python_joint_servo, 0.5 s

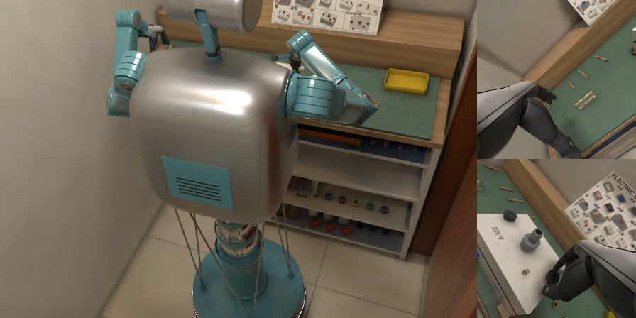R joints 48 21 -50 101 24 -82 38, 528 -76 934, 0 0 -100, 97 26 0, 21, tips 15 22 125, 15 72 125, 6 44 74. L joints 23 34 17 107 37 -94 -4, 482 438 992, 0 0 -100, -100 0 0, 96, tips 15 12 123, 21 -106 124, 4 -106 125. Torso joints 350. Base. Camera -765 -413 1984, 60 29 -74, 32 -94 -10
right.servo_j([0.840, 0.363, -0.879, 1.756, 0.424, -1.428, 0.669])
right.gripper.move(0.021)
right.move_thumb(0.015, 0.022, 0.125)
right.move_index(0.015, 0.072, 0.125)
right.move_middle(0.006, 0.044, 0.074)
left.servo_j([0.400, 0.589, 0.303, 1.865, 0.644, -1.643, -0.077])
left.gripper.move(0.096)
left.move_thumb(0.015, 0.012, 0.123)
left.move_index(0.021, -0.106, 0.124)
left.move_middle(0.004, -0.106, 0.125)
torso.move(0.350)
base.move(0.000, 0.000, 0.000)

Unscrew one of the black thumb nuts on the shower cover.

right.servo_j([0.847, 0.363, -0.884, 1.746, 0.422, -1.421, 0.656])
